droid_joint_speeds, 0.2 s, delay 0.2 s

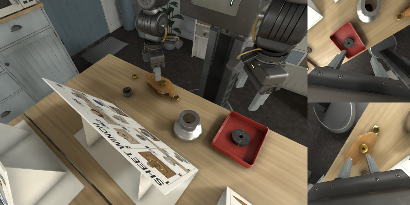R joints 107 0 -109 103 -68 12 45, 455 -9 87, 1 0 -100, 54 84 0, 42. L joints 129 48 -121 131 -73 19 131, 411 318 173, 0 0 -100, -61 -79 1, 76. Torso joints 723. Base. Camera 795 387 546, -39 -50 -78, -73 68 -8

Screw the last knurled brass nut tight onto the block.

[0.04, 0.21, -0.11, 0.15, 0.07, -0.04, -0.83, 0.62, 0.00, 0.01, 0.00, 0.00, 0.00, 0.00, 0.00, 0.31, 0.000, 0.000, 0.000, 0.00]
